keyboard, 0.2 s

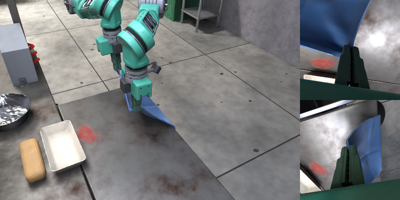R -104 506 802, 8 100 -2, 88 -6 47, 2. L -26 528 602, 0 100 -1, 47 -1 -88, 3. Base. Camera 1561, 2 62 78, 100 -3 0

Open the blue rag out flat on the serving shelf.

R> a26 f21 s13 i1 j3 x2 L> a21 f18 s13 k1 x3
